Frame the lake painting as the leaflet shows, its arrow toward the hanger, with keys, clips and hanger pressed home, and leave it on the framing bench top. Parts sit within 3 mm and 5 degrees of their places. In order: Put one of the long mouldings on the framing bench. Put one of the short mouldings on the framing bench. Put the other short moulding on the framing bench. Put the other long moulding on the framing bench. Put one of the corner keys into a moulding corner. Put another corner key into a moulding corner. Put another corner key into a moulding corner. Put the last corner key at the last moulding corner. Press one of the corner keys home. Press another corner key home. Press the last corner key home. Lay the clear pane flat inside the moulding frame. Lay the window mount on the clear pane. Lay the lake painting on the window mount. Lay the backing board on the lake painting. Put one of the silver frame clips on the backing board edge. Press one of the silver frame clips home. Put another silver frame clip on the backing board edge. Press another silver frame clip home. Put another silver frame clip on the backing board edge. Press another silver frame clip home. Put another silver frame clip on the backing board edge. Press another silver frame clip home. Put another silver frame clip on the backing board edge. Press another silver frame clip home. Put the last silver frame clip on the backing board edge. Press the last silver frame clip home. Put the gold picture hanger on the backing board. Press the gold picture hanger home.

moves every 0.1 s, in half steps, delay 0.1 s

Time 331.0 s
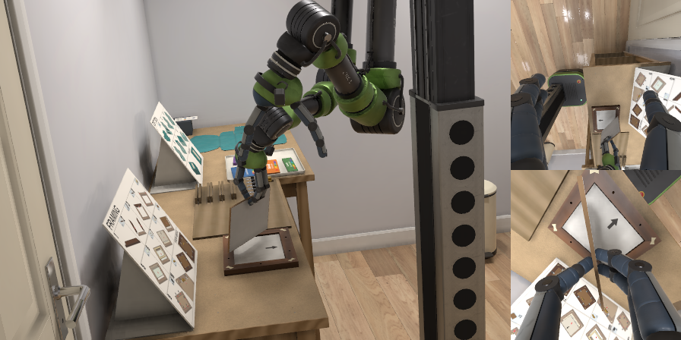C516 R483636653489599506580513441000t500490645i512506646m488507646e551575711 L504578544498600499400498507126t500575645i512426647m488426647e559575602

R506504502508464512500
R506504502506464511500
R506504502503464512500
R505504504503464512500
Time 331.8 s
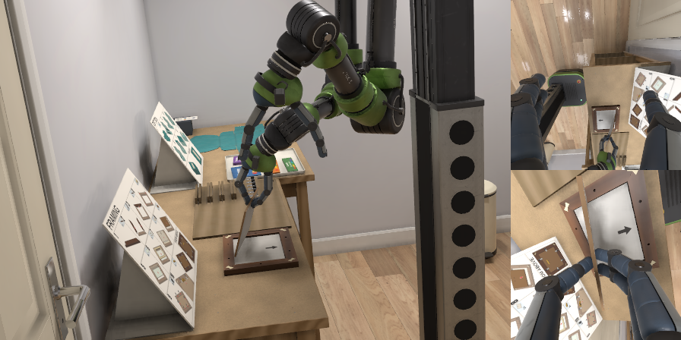C516 R483638653474596505594527479000t500490645i512506646m488507646e558577721 L504578544498600499400498507126t500575645i512426647m488426647e559575602

R505504504502466512500
R506504502501472509500
R506504502501478507500
R504502502499484506500
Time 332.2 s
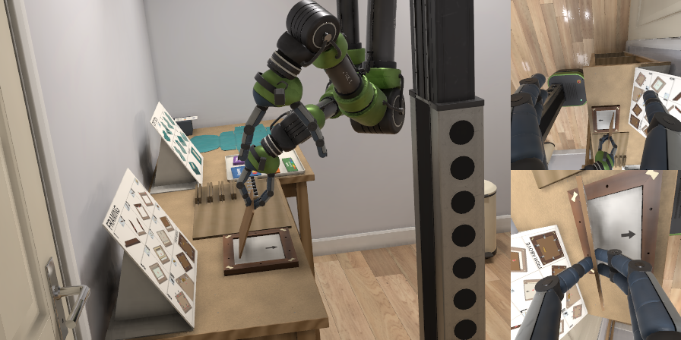C516 R484639654467595501594533498000t500490645i512506646m488507646e562577727 L504578544498600499400498507126t500575645i512426647m488426647e559575602

hold
hold
hold
hold
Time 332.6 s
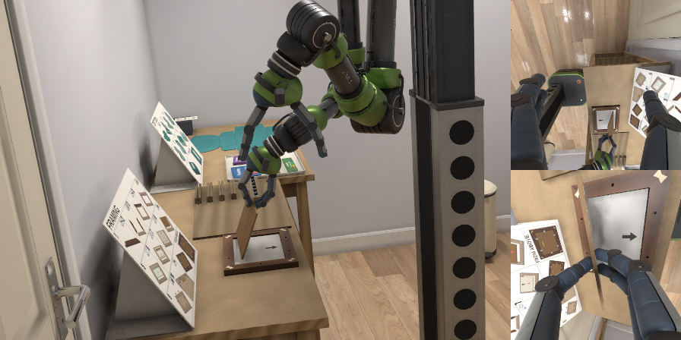C516 R484639654465594498593535505000t500490645i512506646m488507646e563577729 L504578544498600499400498507126t500575645i512426647m488426647e559575601

hold
R501498503
R499498502498500499500
R498500504496502498500
R497502503494502499500
R497502503494504499500
R497502503
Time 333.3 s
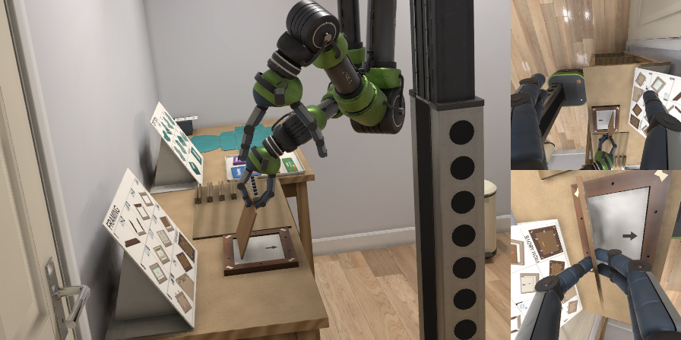C516 R483640654466594497594535504000t500490645i512506646m488507646e563577729 L504578544498600499400498507126t500575645i512426647m488426647e559575602

R497502503496504500500
R497502503496504500500
R497502503
R499504502
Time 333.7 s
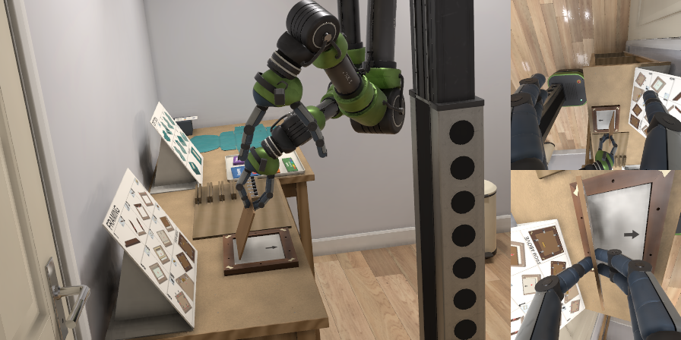C516 R483640654466594495594535501000t500490645i512506646m488507646e563577729 L504578544498600499400498507126t500575645i512426647m488426647e559575602

R499506502
R501506503
R500506504
R500504504
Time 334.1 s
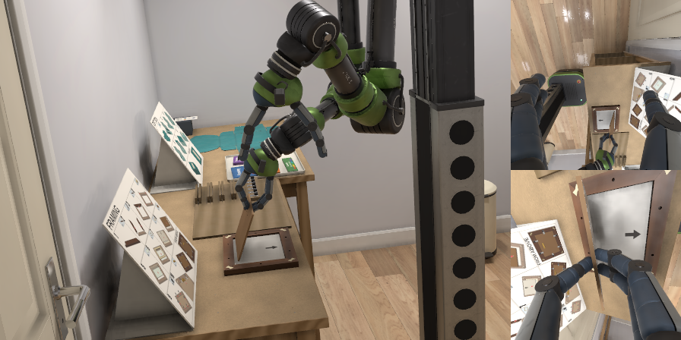C516 R482641654466594495594535500000t500490645i512506646m488507646e563577728 L504578544498600499400498507126t500575645i512426647m488426647e559575602

R498504504
R498502504
R499502502502502501500
R498502499504502502500
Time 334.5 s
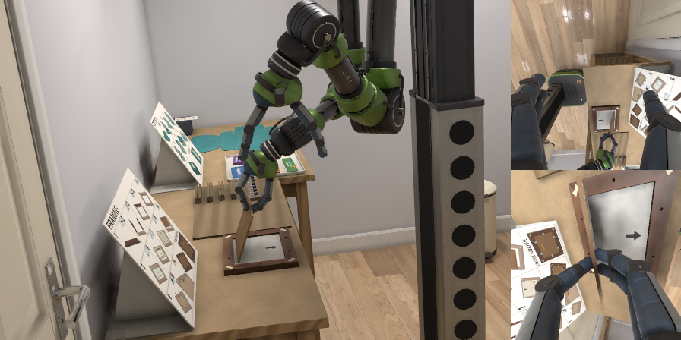C516 R482642654466594495594534500000t500490645i512506646m488507646e563577728 L504578544498600499400498507126t500575645i512426647m488426647e559575602

R499504497
R497504497504502500500
R499504497
hold
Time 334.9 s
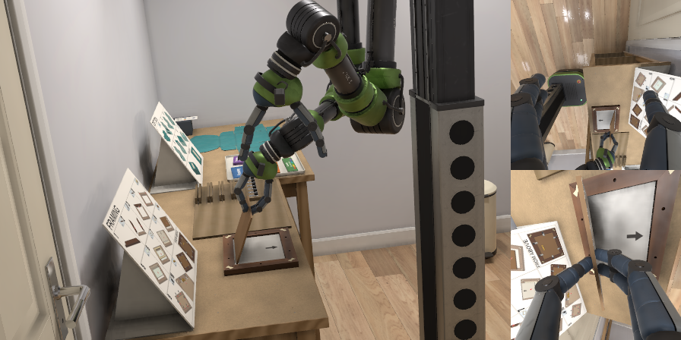C516 R481643654465594497594535500000t500490645i512506646m488507646e562577727 L504578544498600499400498507126t500575645i512426647m488426647e559575602

hold
hold
R501498503499500506500
R504498502500500511500
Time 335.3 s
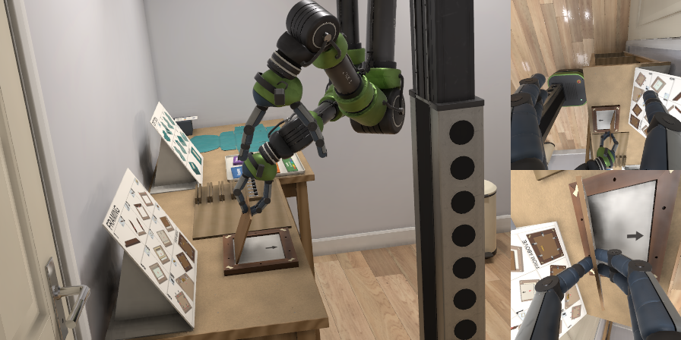C516 R481643653466594498594534499000t500490645i512506646m488507646e561577726 L504578544498600499400498507126t500575645i512426647m488426647e559575602

R504500502498500514500
R504500502497500516500
R503500503499500517500
R503500503499500517500
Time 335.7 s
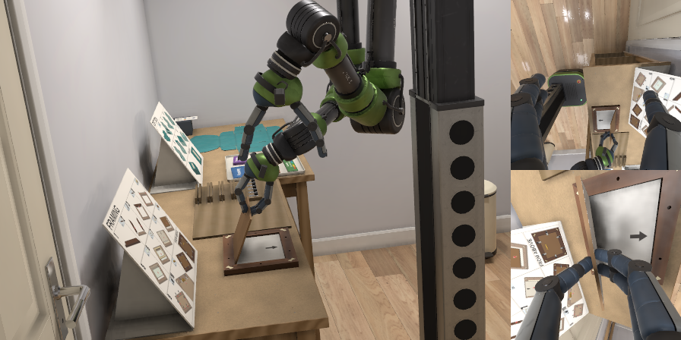C516 R481643653459591497591541499000t500490645i512506646m488507646e562577727 L504578544498600499400498507126t500575645i512426647m488426647e559575602

hold
hold
R502498501
hold
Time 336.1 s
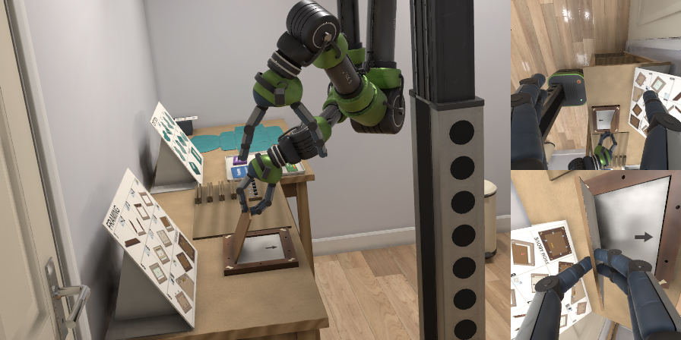C516 R481644653453588497588547499000t500490645i512505646m488507646e562577727 L504578544498600499400498507126t500575645i512426647m488426647e559575602

hold
R506500502502498501500t500507498i500494498m500495498
R512504503504496502500t500501500i500499500m500499500
R520510504504494502500t500499500i500502500m500502500
R524514504504492500500t500498500i500503500m500503500
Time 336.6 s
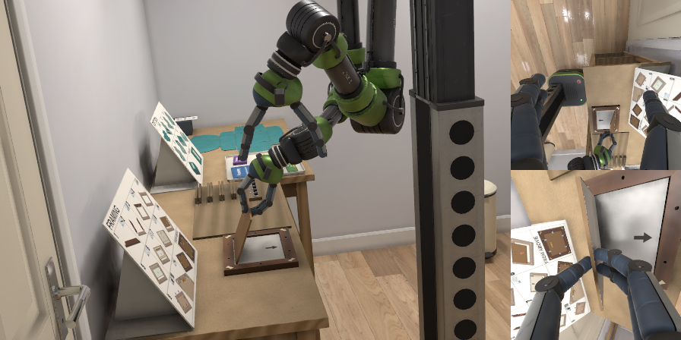C516 R482644653453588498588547501001t500488646i512506647m488508646e562577728 L504578544498600499400498507126t500575645i512426647m488426647e559575602

R524518504503492497500t500497499i500504499m500504499
R523520503502494494500t500492499i500510500m500508500
R521522502499496491500t500485500i500517500m500516501
R521524502500498489500t500481500i500522500m500521501
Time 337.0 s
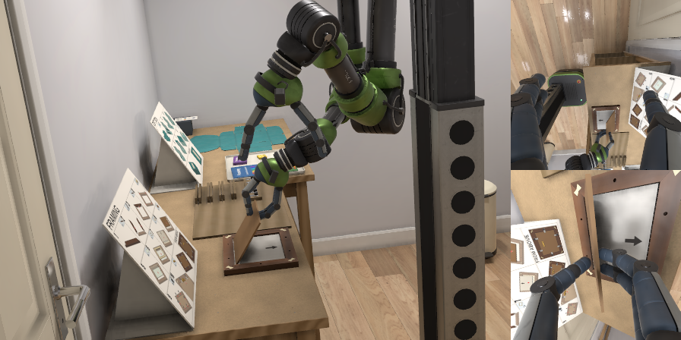C516 R485647654454589498589546505014t500483645i512514646m488514646e563577729 L504578544498600499400498507126t500575645i512426647m488426647e559575602

R519524502501500487500
R519526502501500487500
R516524503499500487500
R514526504499500487500i500501500
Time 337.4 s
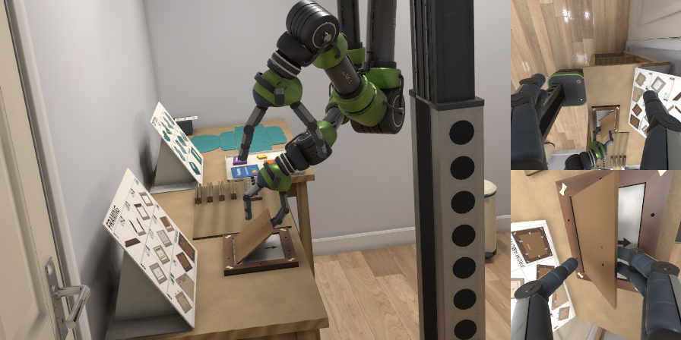C516 R489652654461592498592539506049t500466645i512533646m488532647e563577728 L504578544498600499400498507126t500575645i512426647m488426647e559575601

R514526504501500487500
R512528503501500487500
R512528503501500487500
R509528504501500487500
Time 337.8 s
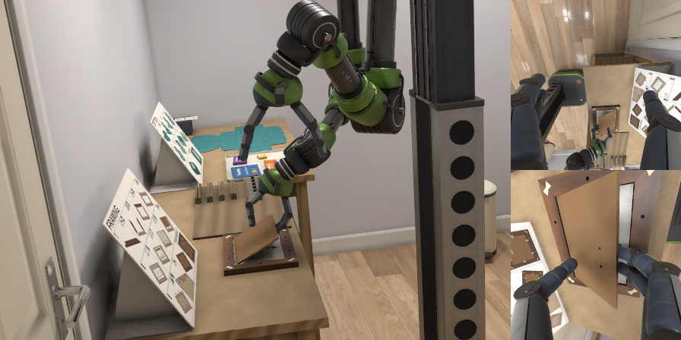C516 R490656654467594498594533506050t500466645i512533646m488533647e562577728 L504578544498600499400498507126t500575645i512426647m488426647e559575602

R509528504501500487500
R507528503501500487500
R506526501500500489500
R506522501499500491500
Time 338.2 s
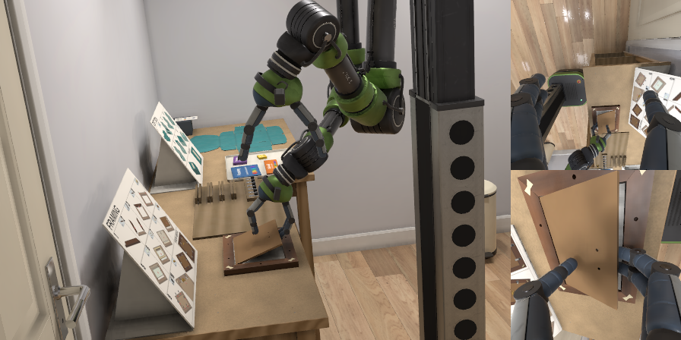C516 R492661654474597499596526506050t500466645i512533646m488533647e561577726 L504578544498600499400498507126t500575645i512426647m488426647e559575602

R506518502501500494500
R503512503501500494500
R503506503
R501502503
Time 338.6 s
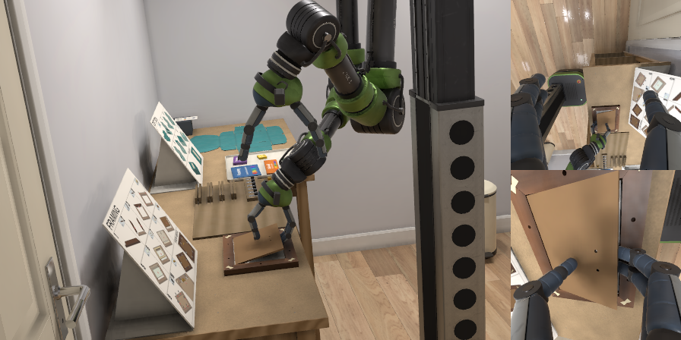C516 R492664654478598499597522506050t500466645i512533646m488533647e560577724 L504578544498600499400498507126t500575645i512426647m488426647e559575602

hold
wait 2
R506500501
R510500502
R514500502
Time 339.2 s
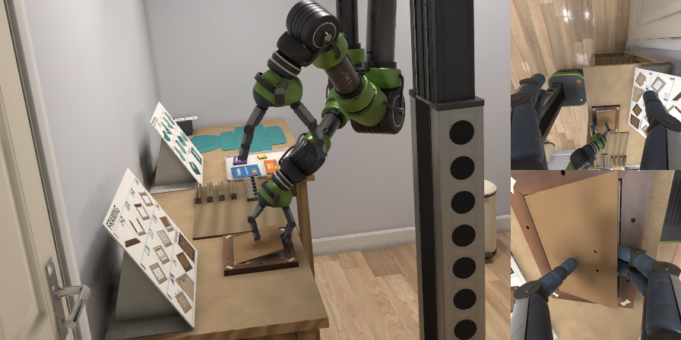C516 R493664654479598499598521506050t500466645i512533646m488533647e560577724 L504578544498600499400498507126t500575645i512426647m488426647e559575602

R514500502
R514500502
R514500504
R510500502
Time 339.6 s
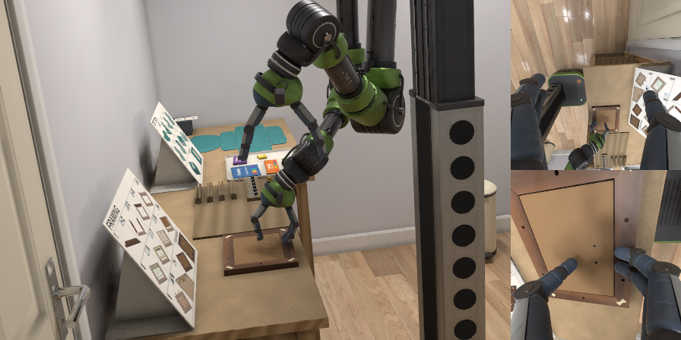C516 R495664654479598499597521506050t500466645i512533646m488533647e561577725 L504578544498600499400498507126t500575645i512426647m488426647e559575602

hold
hold
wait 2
R501480509500502500500t500508500i500492500m500492500
R499462517499508497500t500512500i500489500m500488500
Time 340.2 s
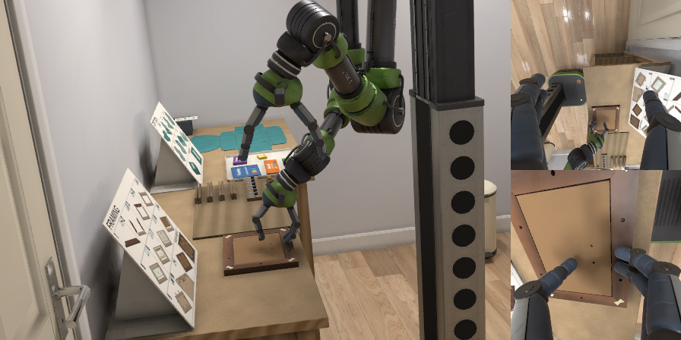C516 R495665654479598499598521506050t500466645i512533646m488533647e561577725 L504578544498600499400498507126t500575645i512426647m488426647e559575602

R497456538500520496500t500512500i500488500m500488500
R493464556499534493500t500511500i500489500m500489500
R494478565499542493500t500504499i500498500m500497499
R492488564499546493500t500503500i500498500m500497500
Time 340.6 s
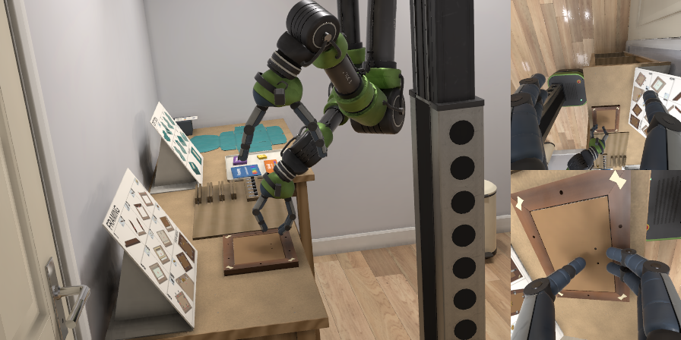C516 R495659659481598500598519497024t500479646i512521646m488520647e563577728 L504578544498600499400498507126t500575645i512426647m488426647e559575602

R494494559499548493500t500502500i500499500m500498500
R493498556499548493500t500508498i500494499m500494499
R495498552499548493500t500501500i500499500m500499500
R495498552498548495500t500505498i500495499m500496499
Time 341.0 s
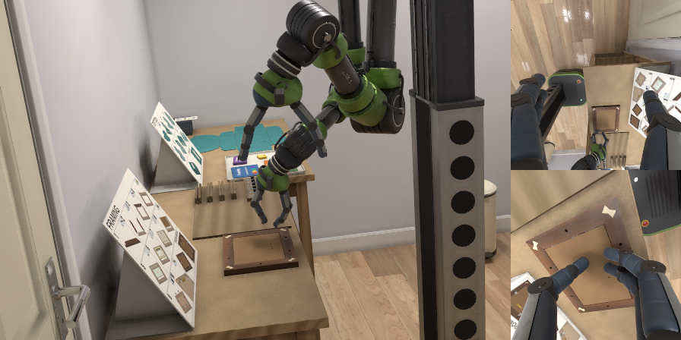C516 R494658669486599504595515471016t500484645i512518646m488516646e564577730 L504578544498600499400498507126t500575645i512426647m488426647e559575601

R495498552498548495500t500497501i500499501m500501501
R496500555498548495500
R494500554498548495500
R494500554496548494500
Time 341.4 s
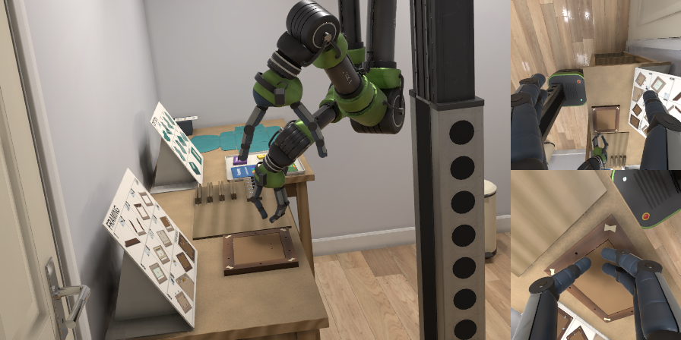C516 R493657678491599505582511443015t500484645i512516647m488516647e564577729 L504578544498600499400498507126t500575645i512426647m488426647e559575601

R494500554496548494500
R494500554496548494500
R494500554495548496500
R494498554495548496500
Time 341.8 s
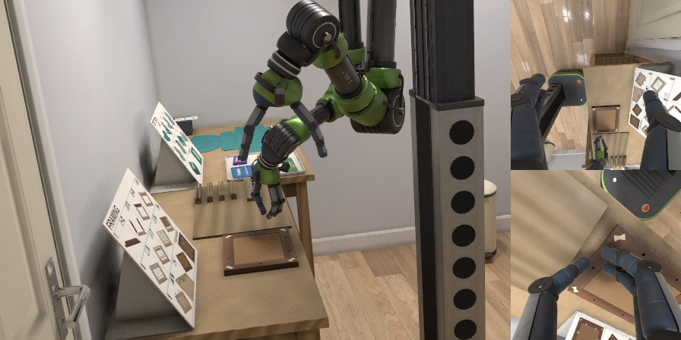C516 R491658686496600505564506423016t500483645i512516647m488516647e564577729 L504578544498600499400498507126t500575645i512426647m488426647e559575601

R494498554495548496500
R493498556494548498500
R493498556494548498500
R493498556494548498500
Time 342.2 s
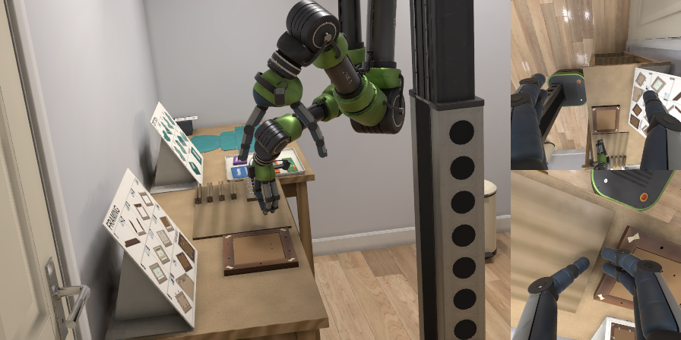C516 R490657694499600502544503410016t500483645i512516647m488516647e564577729 L504578544498600499400498507126t500575645i512426647m488426647e559575601

R496500555494548498500
R494500554494548498500
R496500555496548498500
R494500554498548499500
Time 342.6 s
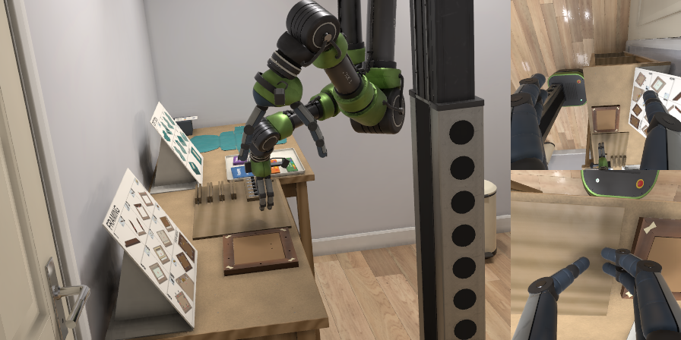C516 R489657703500600499518499402016t500483645i512516647m488516647e564577729 L504578544498600499400498507126t500575645i512426647m488426647e559575601

R496500555498548499500
R494500554500548500500
R494500554500548500500
R495500552500548500500
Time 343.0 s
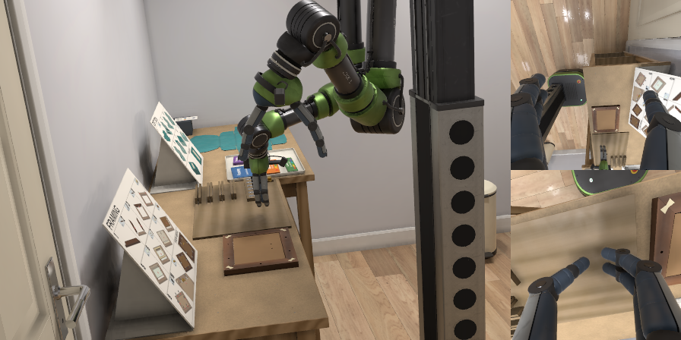C516 R488658711500600497490497401016t500483645i512516647m488516647e563577728 L504578544498600499400498507126t500575645i512426647m488426647e559575601

R495500552500548500500
R495500552500548500500
R494500554500548500500
R494500554500548500500
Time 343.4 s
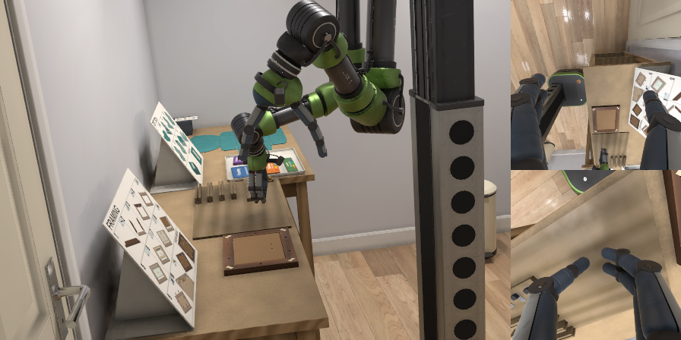C516 R487658721499600497460497408016t500483645i512516647m488516647e561577727 L504578544498600499400498507126t500575645i512426647m488426647e559575602

R494498554500548500500
R494498554502548501500
R496498555503548499500
R496500555501548498500
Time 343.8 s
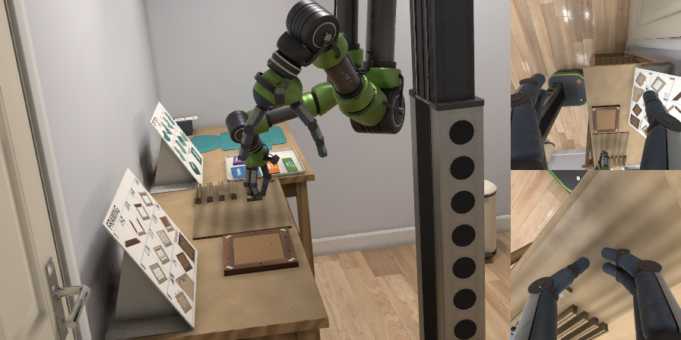C516 R485658730498600497437497422016t500483645i512516647m488516647e558577727 L504578544498600499400498507126t500575645i512426647m488426647e559575602

R494498554500550500500
R494500554500550500500
R496500555500548500500
R494498554500548500500
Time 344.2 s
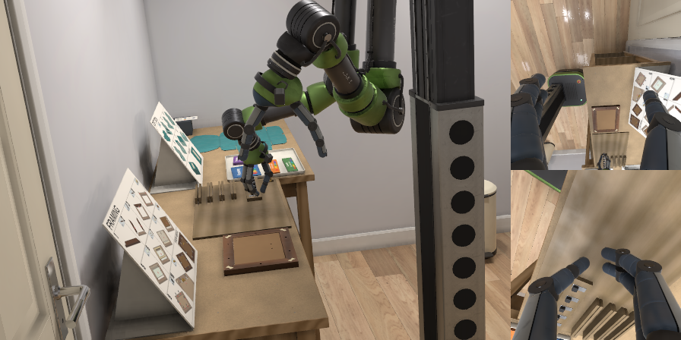C516 R484658739498600498418497443016t500483645i512516647m488516647e554577728 L504578544498600499400498507126t500575645i512426647m488426647e559575602

R494498554500548500500
R494498554500548500500
R495500557500548500500
R496502559501548498500
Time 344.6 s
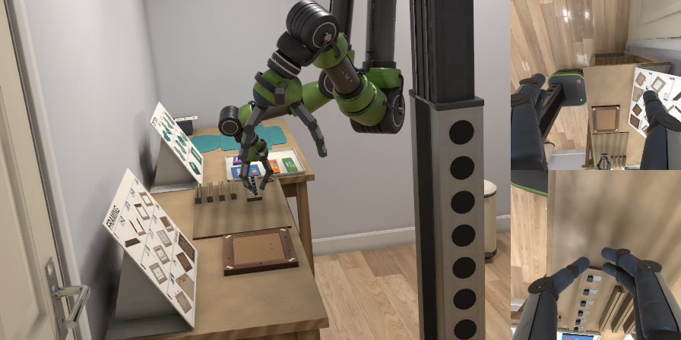C516 R483658748497600498406497467016t500483645i512516647m488516647e550576730 L504578544498600499400498507126t500575645i512426647m488426647e559575602

R495510563500542500500
R494516565500534500500
R496524550500522500500
R497526533500514500500
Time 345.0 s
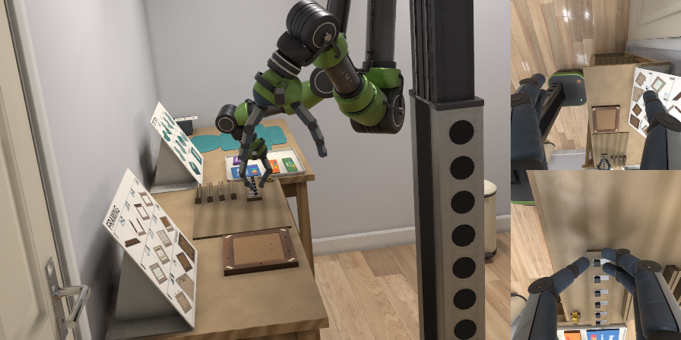C516 R482659756497600499401497488016t500483645i512516647m488516647e546576733 L504578544498600499400498507126t500575645i512426647m488426647e559575602

R500520515
R499510506502502501500
hold
hold
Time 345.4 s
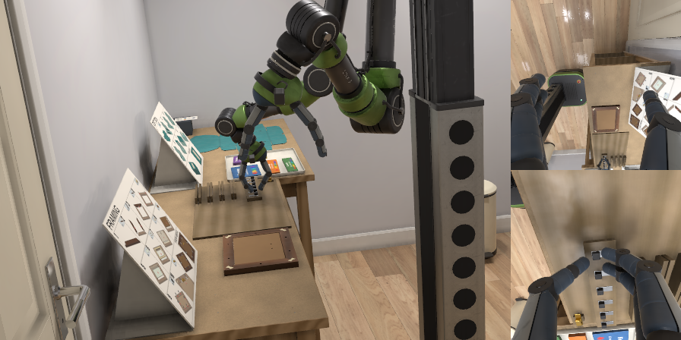C516 R481663761497600499400497494016t500483645i512516647m488516647e542575735 L504578545498600499400498507126t500575645i512426647m488426647e559575602

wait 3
R503500499
hold
R503500499
hold
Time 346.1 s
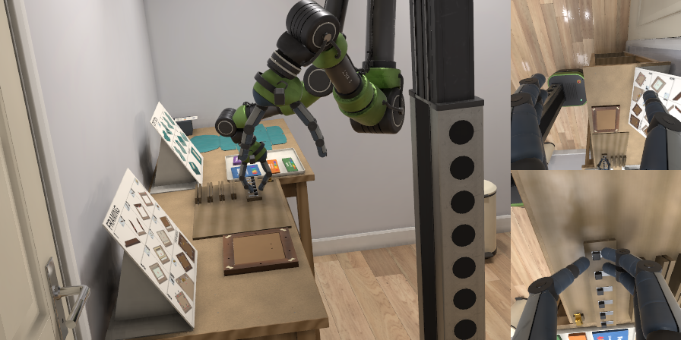C516 R482663761497600499400497494016t500483645i512516647m488516647e543575734 L504578545498600499400498507126t500575645i512426647m488426647e559575602

hold
R502500501
R502502501
R502504501
R502506501
R500506500
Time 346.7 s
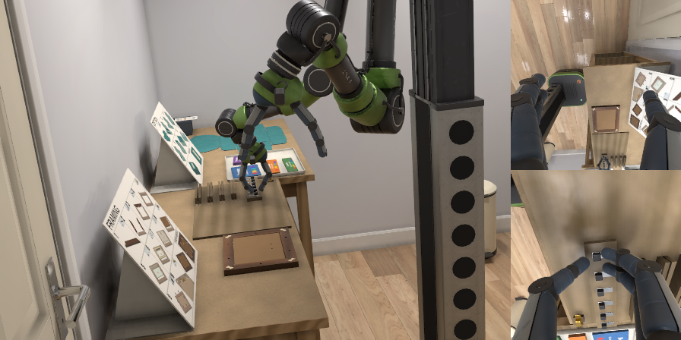C516 R482663761497600499400497494016t500483645i512516647m488516647e542575734 L504578545498600499400498507126t500575645i512426647m488426647e559575602

R500508500
R500508500
R502508501
R502508501
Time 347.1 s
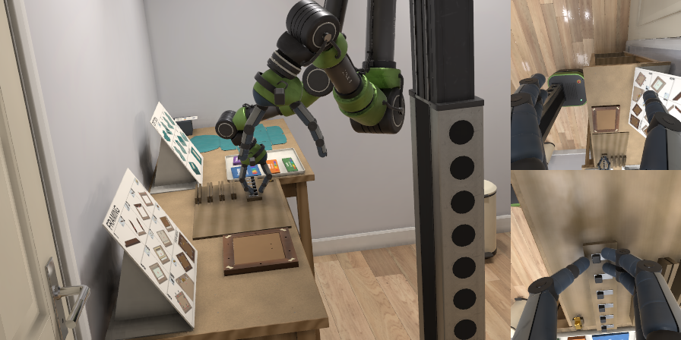C516 R481665760497600499400497494016t500483645i512516647m488516647e542575735 L504578545498600499400498507126t500575645i512426647m488426647e559575602

R502506501
R502506501
hold
hold
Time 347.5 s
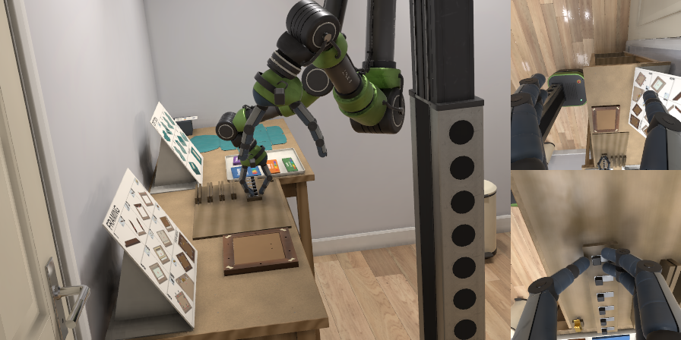C516 R482666760497600499400497494016t500483645i512516647m488516647e541575735 L504578545498600499400498507126t500575645i512426647m488426647e559575602

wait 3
Rt500504500i500494500m500494500
hold
Rt500505500i500494499
R502500501t500499500i500494500m500494500
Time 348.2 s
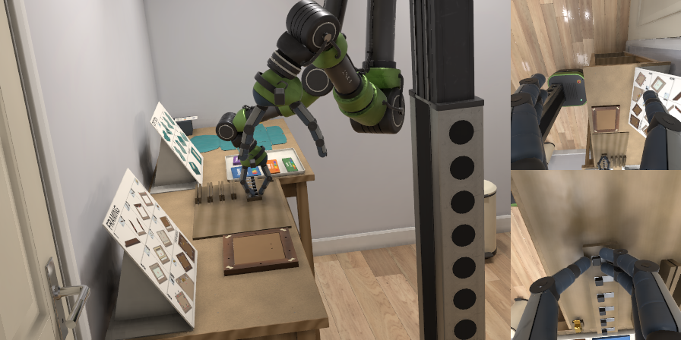C516 R482666760497600499400497494010t500484646i512512647m488512647e541575735 L504578545498600499400498507126t500575645i512426647m488426647e559575602

Rt500502499i500499499m500498499
Rt500505498i500497498m500497498
Rt500508497i500496498m500497498
Rm500496498
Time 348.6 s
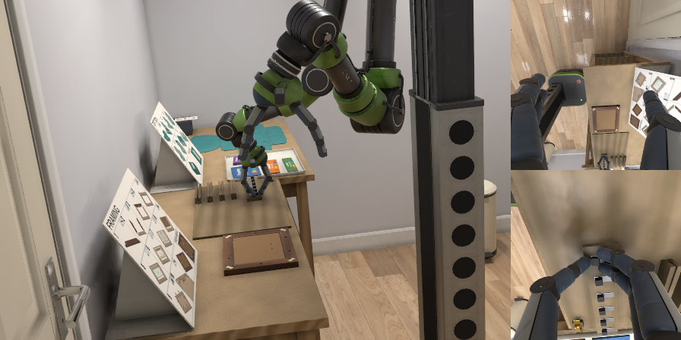C516 R482666760497600499400497494008t500484646i512509646m488510647e541575735 L504578544498600499400498507126t500575645i512426647m488426647e559575602

Rt500507498
hold
Rt500506498
hold
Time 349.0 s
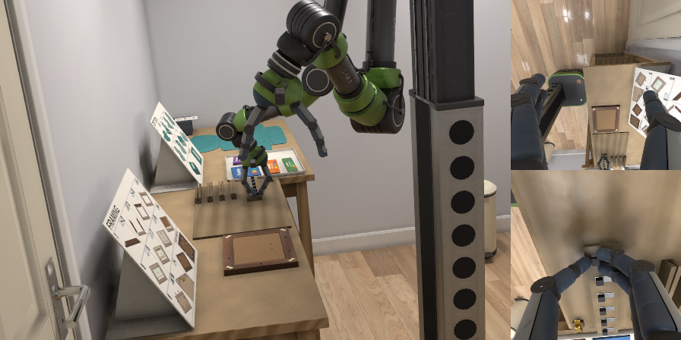C516 R482666761497600499400497494007t500485646i512509646m488509646e541575735 L504578545498600499400498507126t500575645i512426647m488426647e559575602

hold
R499500502499500497500i500498499m500497499
R499498502501500494500t500503499i500501500m500501500
R497498501499500491500t500499499i500505500m500505500
R497496501501500492500t500498500i500506501m500506501
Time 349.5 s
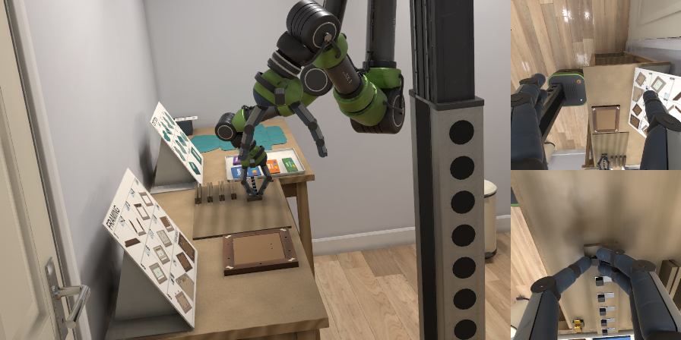C516 R481666761500600499400500494008t500486645i512511646m488511646e539574735 L504578544498600499400498507126t500575645i512426647m488426647e559575602

R500498500501500494500i500506500m500505500
hold
Ri500501500m500501500
hold
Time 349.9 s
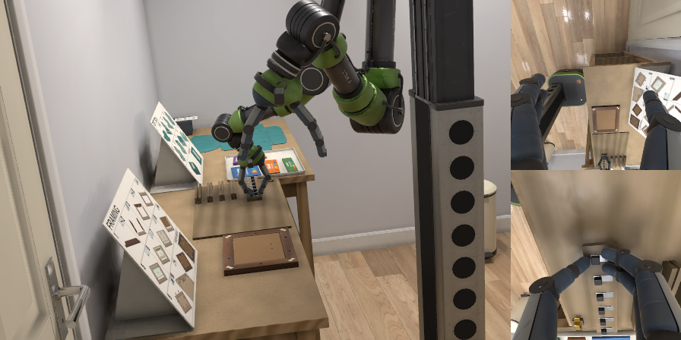C516 R481666761503600500400503494015t500483646i512516646m488516646e537574736 L504578545498600499400498507126t500575645i512426647m488426647e559575602

hold
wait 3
R502500501
R502502501
hold
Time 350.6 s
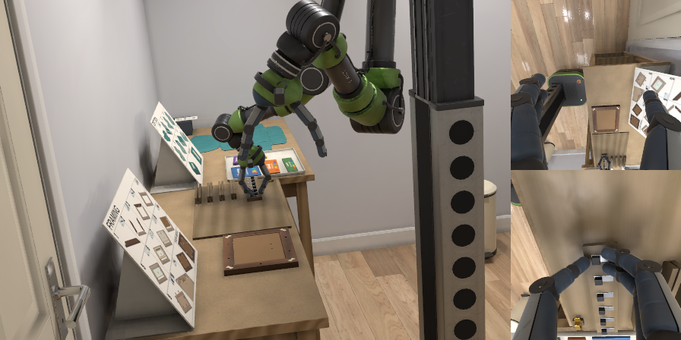C516 R481666761503600500400503494015t500483646i512515647m488516646e537573736 L504578545498600499400498507126t500575645i512426647m488426647e559575602

R502502501
R502502501
R502500501
hold
Ri500501500
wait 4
R504498502
hold
hold
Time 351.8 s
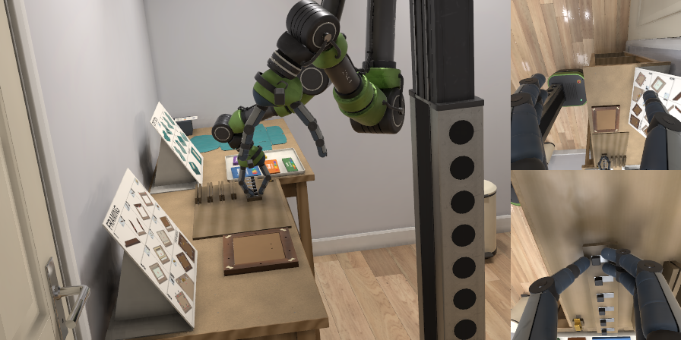C516 R481666761503600500400503494015t500483646i512516646m488515646e537573736 L504578545498600499400498507126t500575645i512426647m488426647e559575602

hold
Rt500504500i500496500m500496500
Rt500505500i500495500m500495500
Rt500505500m500495500
Rt500505500i500495500m500495500
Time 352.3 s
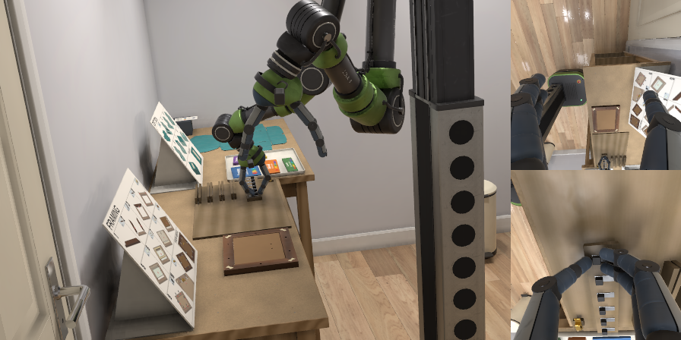C516 R481666761503600500400503494008t500487646i512513647m488512647e537574736 L504578545498600499400498507126t500575645i512426647m488426647e559575602

Rt500501500i500499500m500495500
Rt500504498i500498499m500498499
Rt500506497i500496498m500497498
hold
Rt500506498i500495498m500495498
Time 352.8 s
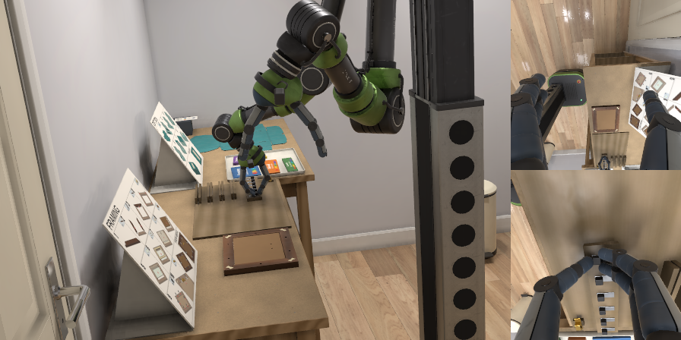C516 R481666761503600500400503494006t500488646i512512647m488511647e537574736 L504578545498600499400498507126t500575645i512426647m488426647e559575602

hold
hold
hold
R502496501
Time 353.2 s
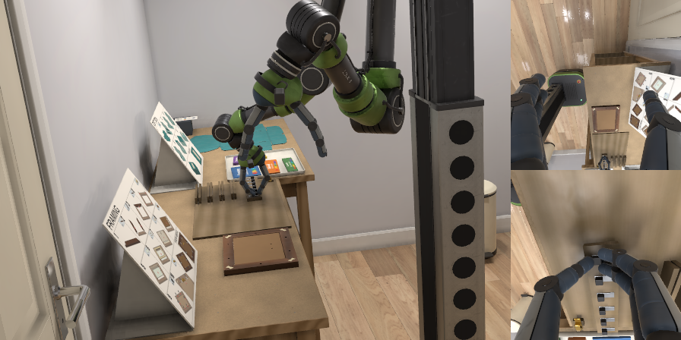C516 R481666761503600500400503494005t500489645i512511646m488510646e537574736 L504578545498600499400498507126t500575645i512426647m488426647e559575602

R504492502
R504486500
R503482499
R502480501
